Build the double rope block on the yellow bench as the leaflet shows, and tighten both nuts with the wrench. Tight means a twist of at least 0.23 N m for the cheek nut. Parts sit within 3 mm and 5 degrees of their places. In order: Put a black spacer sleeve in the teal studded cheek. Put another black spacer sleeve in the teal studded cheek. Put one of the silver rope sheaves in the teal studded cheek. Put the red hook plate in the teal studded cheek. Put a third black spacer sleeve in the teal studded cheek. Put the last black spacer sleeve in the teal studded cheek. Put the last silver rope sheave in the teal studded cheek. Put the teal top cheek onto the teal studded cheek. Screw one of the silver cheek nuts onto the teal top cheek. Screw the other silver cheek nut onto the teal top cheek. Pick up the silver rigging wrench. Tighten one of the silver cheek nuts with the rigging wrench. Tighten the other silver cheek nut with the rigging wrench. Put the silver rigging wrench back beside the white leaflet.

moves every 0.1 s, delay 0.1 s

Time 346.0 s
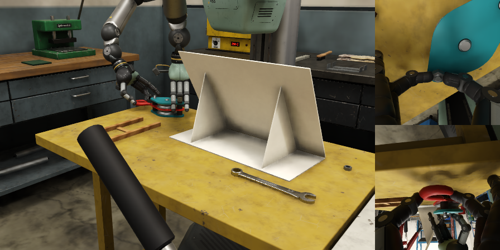C519 R454594597551573454567500574042t500468644i523582643m500528645r477581643e441494687 L494590573500600501496499600012t500516628i523413641m500487630r477413641e489467518

L500500501500511500500t500496498m500508496
L500500501500522500500e500503499
L501500501500525501500e500508494
L501499500500525501500
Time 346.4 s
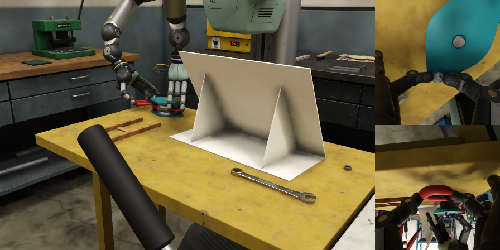C519 R454593597551573454567500574042t500468644i523582643m500528645r477581643e441494687 L493590573500600500517500599011t500516628i523413641m500487630r477413641e489467518

L501499500500525500500
L501499501500525500500
L501499500500520500500
L501499500500514500500
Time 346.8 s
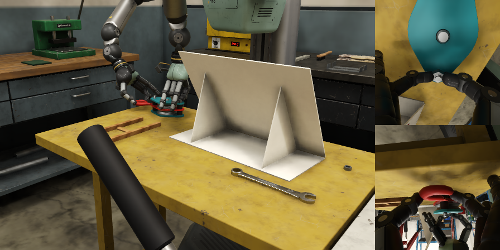C519 R454593597551573454567500574041t500468644i523582643m500528645r477581643e441494686 L493590573500600500552500585011t500516628i523413641m500487630r477413641e488466519

L501499500500507500500
hold
hold
L501500500500511500500e501508493
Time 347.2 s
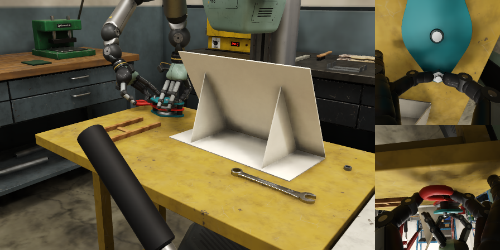C519 R454593597551573454567500574041t500468644i523582643m500528645r477581643e441494686 L493590573500600500560500580011t500516628i523413641m500487630r477413641e488466520

L501500500500522500500
L501499500500525500500e500501498
L502499500500526500500t500496498m500509496
L502499500500526500500
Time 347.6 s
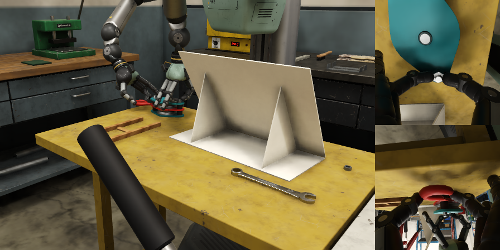C519 R454593597551573454567500575041t500468644i523582643m500528645r477581643e441494687 L493590573500600500582500558010t500516628i523413641m500488630r477413641e489467518

L502499500500525500500t500495498
L502500500500520500500
L501500499500514500500
L501500499500507500500
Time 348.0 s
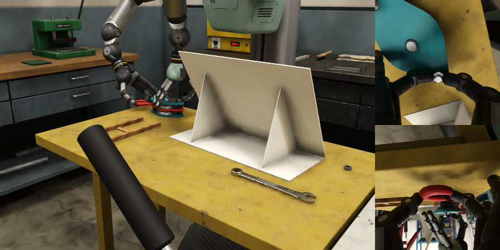C519 R454593597551573454567500575041t500468644i523582643m500528645r477581643e441494687 L493590573500600500596500527010t500516628i523413641m500488631r477413641e488465520

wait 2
Lt500498499m500504498
Lt500499500i500501500m500501500
Lt500501500i500501500m500499500
Li500499500
Lt500502500i500501501m500498500
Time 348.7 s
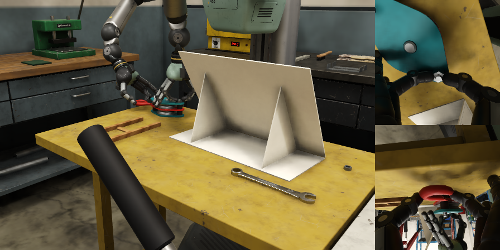C519 R454593597551573454567500574041t500468644i523582643m500528645r477581643e441494687 L493590573500600500597500524011t500516628i523412640m500488631r477413641e488465520

Lt500502500i500500501m500498500
L501499500t500505500i500499500m500493500r500499499
Lt500507500i500494495m500489500r500492494
Li500494496m500492500
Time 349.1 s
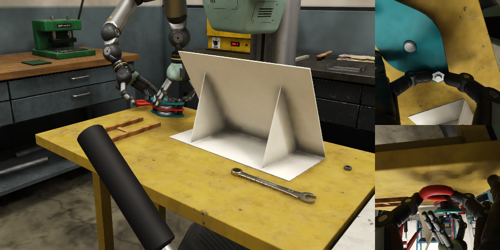C519 R454593597551573454567500575041t500468644i523582643m500528645r477581643e441494687 L493590573500600500597500524017t500519628i523411640m500484630r477413641e489465520

Li500492494r500490492
Lt500501500i500490492m500499500r500491493
Lr500492494
L501500500500495500500t500500501
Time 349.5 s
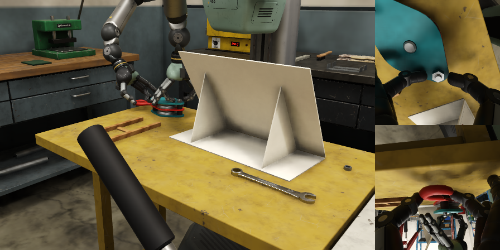C519 R454593597551573454567500575041t500468644i523582643m500528645r477581643e441494687 L493590573500600500597500524028t500524628i523402633m500478630r477401632e489465520

L501500500500485500500
L501500499500472500500
L501500500500459500500i500499499r500499499
L502499500500452500500e501510492
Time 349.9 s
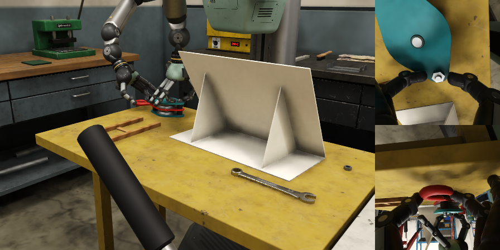C519 R454593597551573454567500575041t500468644i523582643m500528645r477581643e441494687 L493590573500600500585500553028t500524629i523398630m500478630r477398630e489466519

L501499500500451500500
L501500500500450500500
L501500500500451501500
L501500499500450501500
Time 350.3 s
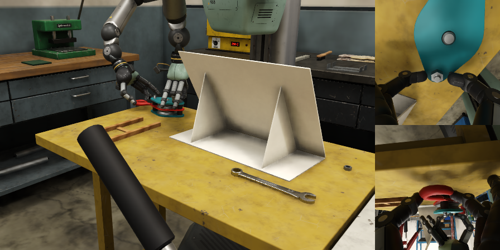C519 R454593597551573454567500575041t500468644i523582643m500528645r477581643e441494687 L493590573500600500526500597028t500524629i523398629m500478630r477399630e489472515

L501499500501450500500
L501499500500450500500e501510493
L501500499500450500500
L501501500500451500500
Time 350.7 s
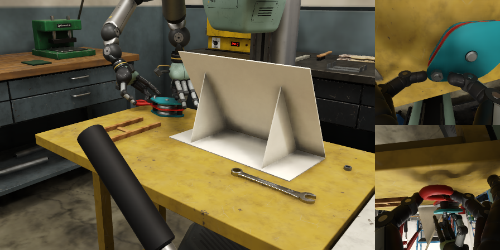C519 R454593597551573454567500574041t500468644i523582643m500528645r477581643e441493686 L493589573499600500451499587028t500524629i523398629m500478630r477399630e490477511

Rt500514497i500501500m500482496r500501500 L501501500500450500500
L501499499500449500500e502510495
Ri500501500r500502499 L501500499500450500500
Rt500513497m500480495 L501499500500451500500
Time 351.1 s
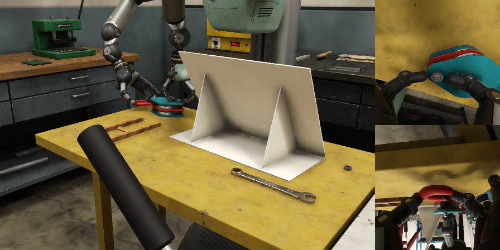C519 R454593597551573454567500574042t500468644i523583643m500528645r477583643e441494686 L494590573499600500404499529028t500523629i523398629m500478630r477399630e491482509

L501499499500451500500
Rt500511498i500501499m500483496 L502500500500451500500e502509497
L502500500500450500500e499496502
Ri500502499r500502499 L501500500500450500500e499496502
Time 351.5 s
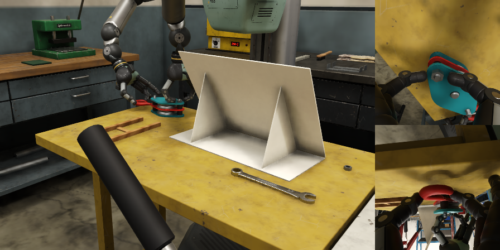C519 R454593597551573454567500574041t500468644i523583643m500528645r477584642e441493686 L494589574499600500410500455028t500524629i523398629m500478630r477399630e492487507

L501500500500450500500
L501500500500455500500e500502498
L501500499500466500500e498492503
L500499500500479500500
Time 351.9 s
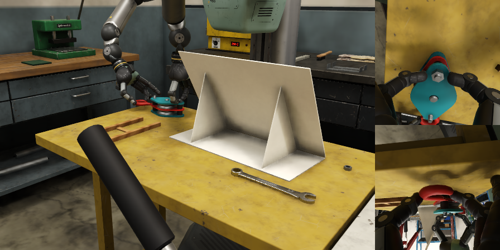C519 R454593597551573454567500574042t500468644i523585642m500528645r477585642e441493686 L493590574500600500460499408028t500523629i523398629m500478630r477399630e491487507

L500499500501492500500
Rt500511498i500501499m500485497
L501500499500500500500
L501500500
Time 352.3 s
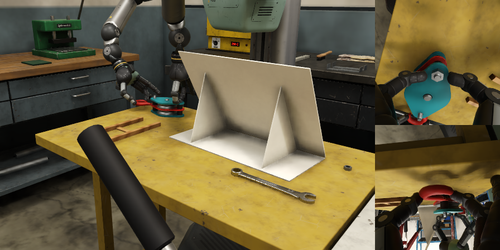C519 R454593597551573454567500574042t500468644i523585641m500528645r477585641e441493686 L493590574500600500472500404028t500524629i523398629m500478630r477399630e491486507

hold
hold
L502499500500498500500
Lt500497500m500503500
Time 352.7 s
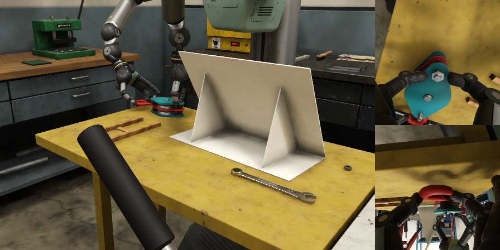C519 R454593597551573454567500574042t500468644i523586641m500528645r477585641e441493686 L493590574500600500473500404028t500524629i523398629m500478630r477399630e491486508

Lt500495500m500505500
hold
Lt500496500m500505500
Lt500497500m500505500
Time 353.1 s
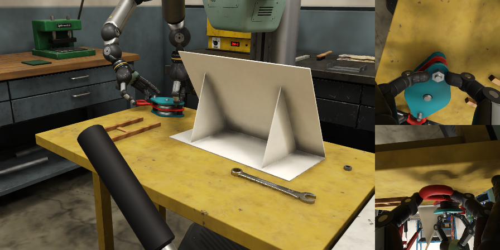C519 R454593597551573454567500574042t500468644i523586641m500528645r477585641e441493686 L493589574500600500474500403020t500520629i523398629m500482630r477399630e491486508

Lt500497500
Lt500497500m500505501
Lt500501499m500500501
Lt500500498i500501501m500503498r500499499
Lt500496497i500505505m500507496r500502502
Lt500494497i500506505m500509495r500506505
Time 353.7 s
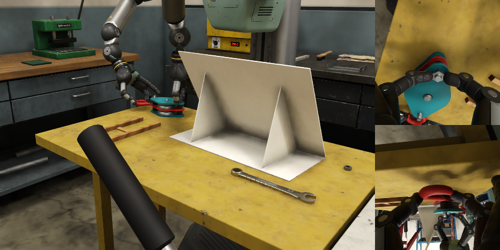C519 R454593597551573454567500574042t500468644i523586641m500528645r477585641e441493686 L493589574500600500474500403014t500518629i523398629m500486631r477399631e491486508

Lt500495498i500506505r500508506
Li500508506r500508506
Li500505504r500507505
Lr500507504
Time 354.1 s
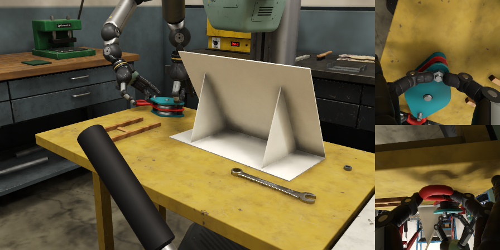C519 R454593597551573454567500574042t500468644i523586641m500528645r477585641e441493686 L493589574500600500474500403011t500516628i523407637m500487630r477406637e491486508

Li500501501r500507504
hold
Lr500507503
hold
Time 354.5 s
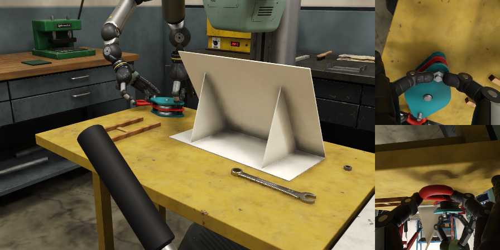C519 R454593597551573454567500574042t500468644i523586641m500528645r477585641e441493686 L493589574500600500474500403011t500516628i523411640m500487630r477414641e491486508

Lr500506503
hold
L501500499500504500500
L501500499500510500500
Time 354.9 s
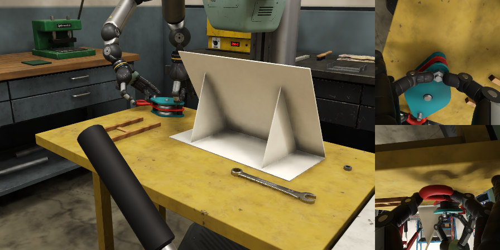C519 R454593597551573454567500574042t500468644i523586641m500528645r477585641e441493686 L493589574500600500474500403011t500516628i523412641m500487630r477420644e491486508

L501500499500515500500
L501500499500517500500
L500500499500517500500
L500500499500517500500
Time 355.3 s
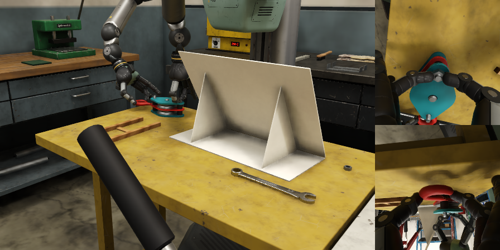C519 R454593597551573454567500574042t500468644i523586641m500528645r477585641e441493686 L493589574500600500455500410011t500516628i523412641m500487630r477421645e491485508

L500500499500515501500
L500500499500511501500
L500500499500507500500
hold
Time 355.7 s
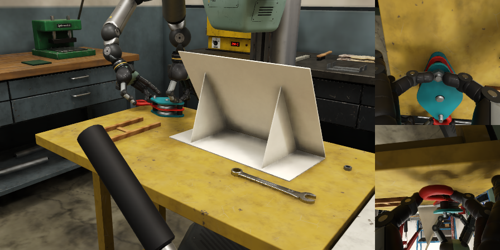C519 R454593597551573454567500574042t500468644i523586641m500528645r477585641e441493686 L494589574499600500437499422011t500516628i523412641m500487630r477421645e491483509

hold
L500500499500507500500
L500500499500514500500
L500500499500516500500
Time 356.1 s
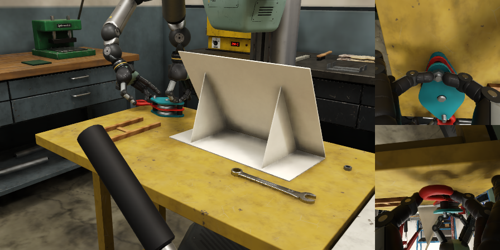C519 R454593597551573454567500574042t500468644i523586641m500528645r477585641e441493686 L494589574500600500431500427011t500516628i523412641m500487630r477421645e491483509

L500500500500516500500e498493503
L500500500500517500500
L500500500500516501500
L500500500500513501500
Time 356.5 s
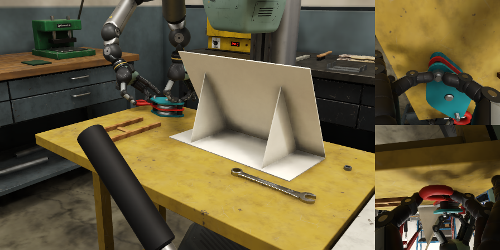C519 R454593597551573454567500574042t500468644i523586641m500528645r477585641e441493686 L494589574500600500415500447011t500516628i523412641m500487630r477421645e490481510

L500499500500510500500
hold
hold
L500500499501507500500
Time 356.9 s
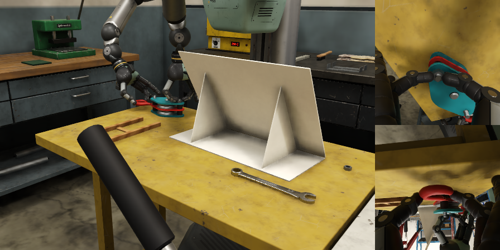C519 R454593597551573454567500574042t500468644i523586641m500528645r477585641e441493686 L494589574500600499408500460011t500516628i523412641m500487630r477421645e490480511

L500500499501514500500
L500499500500516501500
L500499500500517501500
L500500500500517500500
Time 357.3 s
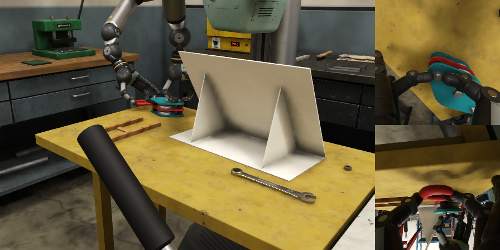C519 R454593597551573454567500574042t500468644i523586641m500528645r477585641e441493686 L494589574499600500403499476011t500516628i523412641m500487630r477421645e490479511

L500500500500516500500
L500500500500513500500
L500500499500510500500
hold
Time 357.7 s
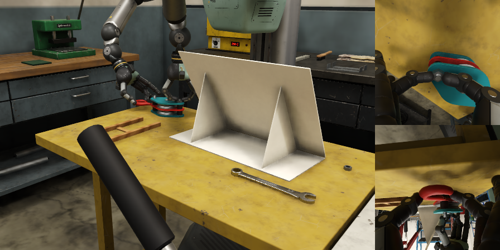C519 R454593597551573454567500574042t500468644i523586641m500528645r477585641e441493686 L494589573500600500400500499011t500516628i523412641m500487630r477421645e490477511

hold
L500500500500507500500
L500500500500514500500e499494503
L500500500500517501500
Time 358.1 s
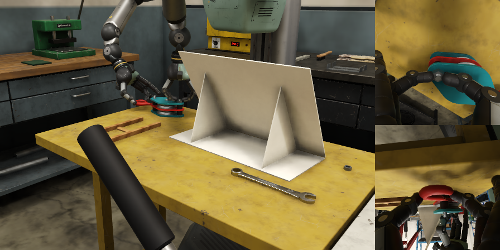C519 R454593597551573454567500574042t500468644i523586641m500528645r477585641e441493686 L494589573500600500400500508011t500516628i523412641m500487630r477421645e490477511

L500500500500517501500
L500500500500517500500
L500500500500516500500
L500500500500513500500
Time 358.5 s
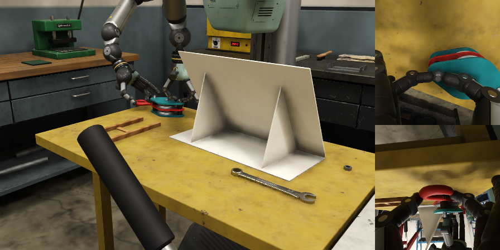C519 R454593597551573454567500574042t500468644i523586641m500528645r477585641e441493686 L494589573499600500406499533011t500516628i523412641m500487630r477421645e489475513

L501499500500509500500
L501499500500505500500
hold
hold
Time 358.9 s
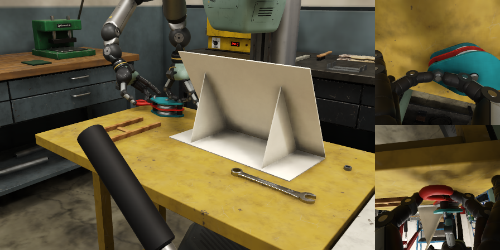C519 R454593597551573454567500574042t500468644i523586641m500528645r477585641e441493686 L494589573500600500412500547011t500516628i523412641m500487630r477421645e489474514

L500500500500507500500
L500500500500514500500
L500499500500517501500
L501499500501517500500
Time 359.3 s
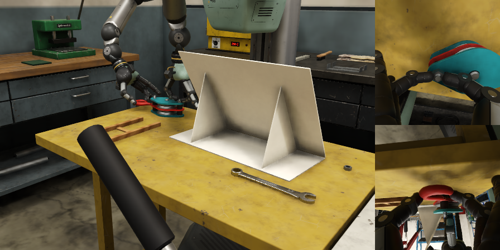C519 R454593597551573454567500574042t500468644i523586641m500528645r477585641e441493686 L494589573500600500417500556011t500516628i523412641m500487630r477421645e489473514

L500500500500517500500e499493503
Rt500509499m500485496r500501499 L499502499500516500500t500496499m500508497r500501500
Rt500509499m500489497 L499503499500514500500
Rt500509500m500491498 L500503500500510500500
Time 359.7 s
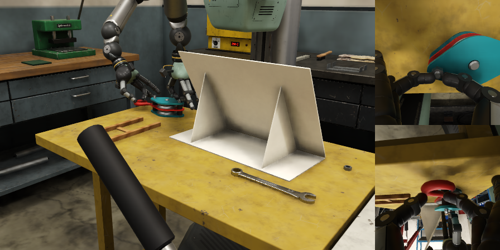C519 R454592596550573453567502574020t500476642i523586641m500515643r477585641e441492686 L494589573499600500434499575009t500516628i523412641m500489627r477422645e489470516

Rt500509500i500499501m500492498r500500501 L500503501500505500500
Rt500495504i500516488m500509505r500517488
Rt500497504m500507506
Rt500498504m500505505
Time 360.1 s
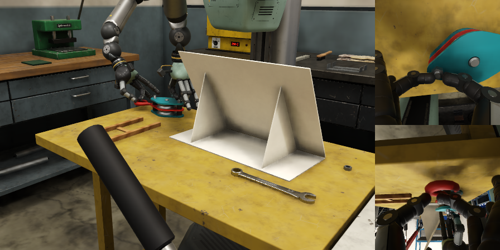C519 R453592596550573452566503575008t500481641i523588640m500507641r477589639e441492686 L494589573499600500441499581009t500516628i523412641m500489627r477422645e489470516

Rt500498503
Rt500500503m500496501
Rm500496500
Ri500501500m500495500
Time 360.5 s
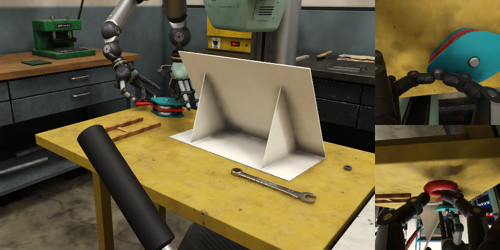C519 R453592596550573452566504575015t500479643i523602629m500512646r477602629e441492687 L494589573499600500441500581009t500516628i523412641m500489627r477422645e489470516

Rt500500502m500494500
Rt500501502m500495500
Rm500496500
hold
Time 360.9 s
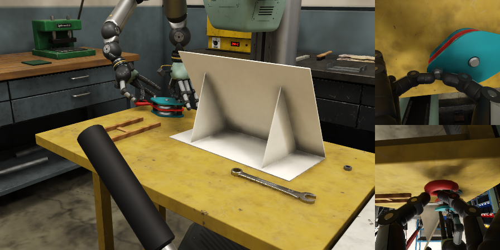C519 R453592596550573452567504575009t500480643i523603629m500507647r477603629e441492687 L494589573499600500441500581009t500516628i523412641m500489627r477422645e489470516

hold
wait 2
Rt500500501i500499501m500493497r500499501
Rt500496502i500499500m500499500r500501500
Rt500500502i500500499m500501500
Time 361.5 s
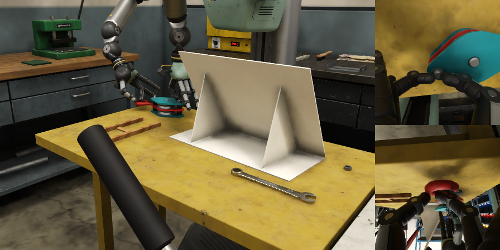C519 R453592596550573452567504575004t500480643i523602629m500502646r477602629e441492687 L494589573499600500441500581009t500516628i523412641m500489627r477422645e489469516

Ri500501499
Rr500499501
hold
Rt500501502
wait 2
Rt500502501
hold
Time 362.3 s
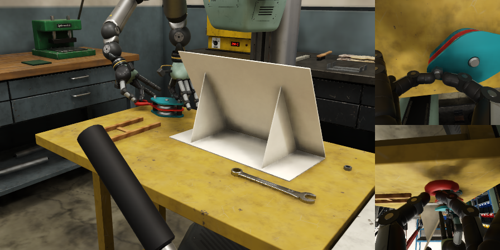C519 R453592596550573452567504575007t500479643i523603629m500504646r477602630e441492687 L494589573499600500441500581009t500516628i523412641m500489627r477422645e489469516

hold
Rt500502500i500499501m500493497
Rt500509498i500494505m500483491r500497503
Rt500516495m500475485r500494505
Rt500516495i500494505m500480487r500492506 L501502501500502500500
Ri500494505r500493505 L501503501500508500500
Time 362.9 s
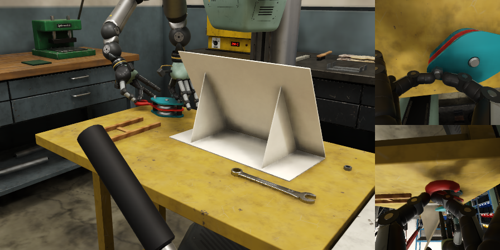C519 R453592596550573452567503575000t500480643i523598633m500497643r477599633e441492687 L494589573499600500441500581009t500516628i523412641m500489627r477422645e489469516

Ri500494505r500494505 L501503502501514500500
Ri500493505r500493504 L501503502501516500500
Ri500493504r500493504 L500503501500517500500
Ri500494504r500493504 L500503501500517500500
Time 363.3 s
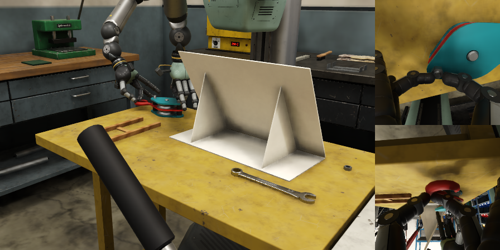C519 R453592596550573452567503575000t500480643i523591638m500497643r477590639e441492687 L494589573499600501459499591009t500516628i523412641m500489627r477422645e489468516

Ri500494504r500493504 L500503502500516500500
Ri500493504r500493504 L500502502500513500500
Ri500496502r500493503 L499502502500509500500
L499503502501505500500
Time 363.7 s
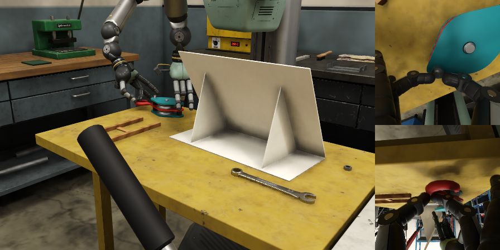C519 R453592596550573453567503575000t500480643i523584643m500497643r477582643e441492687 L494589572499600500479500598009t500516628i523412641m500489627r477422645e488467518

Ri500498501r500497501
hold
Ri500497501
hold
R506509505
R506507505i500498501
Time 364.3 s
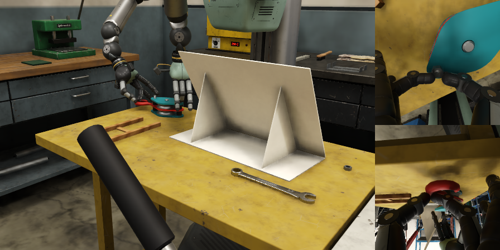C519 R453592596550573453567503575000t500480643i523580644m500497643r477578645e441492687 L494589572499600500482499598009t500515628i523412641m500489627r477422645e489467518

R505505504
R505502504
R505500503
R504498502
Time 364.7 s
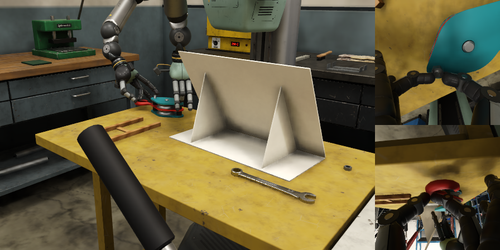C519 R453591597550573454567502574000t500479643i523578645m500496643r477578645e441492687 L494589572499600500482499598009t500515628i523412641m500489627r477422645e489467518

R504496501
R502496498t500517494
R500497498t500515495m500484491
Rt500513495i500501499m500487492 L500502502
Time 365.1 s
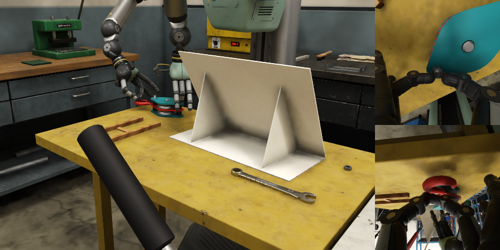C519 R454590597551573455567500575000t500483643i523578645m500492640r477578645e441491687 L494589572499600500482500598008t500515628i523412641m500489628r477422645e489467518

Rt500497502i500525484m500511506r500525484
Rt500501502
Rm500511505
Rt500504501
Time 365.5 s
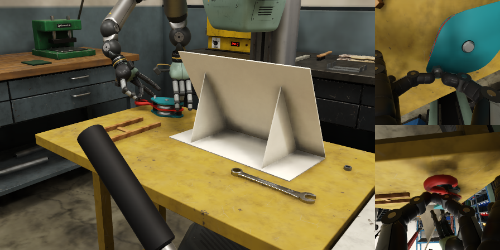C519 R454590597551573455567500575000t500482644i523595635m500498644r477595635e441491687 L494589572499600500482499598008t500515628i523412641m500489628r477422645e489467518

R501500500t500505500r500502498
Rt500505500
Rt500506500
Rt500505500
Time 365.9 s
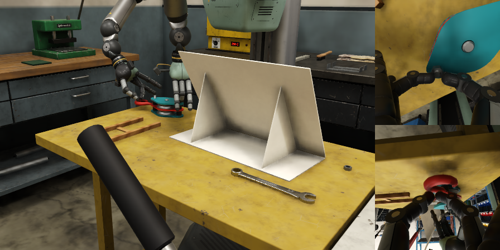C519 R454590597551573455566500575000t500487645i523602629m500504646r477602629e441491687 L494589572499600500482499598009t500515628i523412641m500489628r477422645e489467518

Rt500506500
R501501500t500504498m500496498
Rt500511495i500498502m500484493r500497503 Lt500498499i500498498m500505500r500497499
Rt500517491i500495504m500474486r500494505 Lt500503500i500496497m500498502r500489494
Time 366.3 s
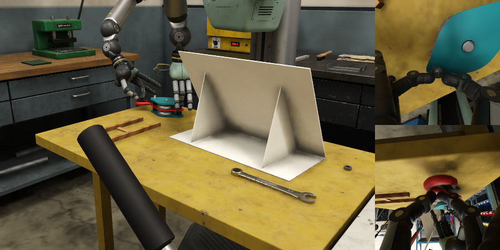C519 R454590597551573455566500575000t500489646i523602629m500507647r477602629e441491687 L494589572499600500482499598009t500515628i523412641m500489628r477422645e489467518

Rt500520489i500493506m500470482r500494505 Lt500508501i500490493m500490503r500480488
Ri500494505r500494505 Lt500509501i500489492m500488503
Ri500494505r500494505 Lm500487504r500488492
Ri500494505r500493505 Li500495496m500487504r500492494
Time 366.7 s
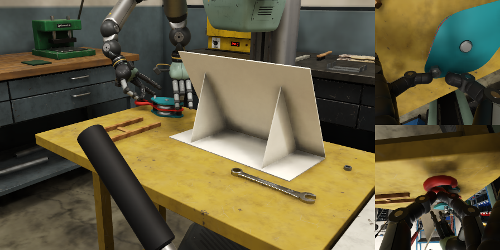C519 R454590597551573455566500575000t500490645i523596635m500506647r477596635e441491687 L494589573499600501482499598019t500521629i523405636m500485627r477404635e488467518

Ri500494504r500493505 Li500496496m500492504r500494495
Rt500517491r500493504 Lt500501500i500496497m500492505
Ri500497502r500493504 Lm500493505
Ri500495503 Lm500492506
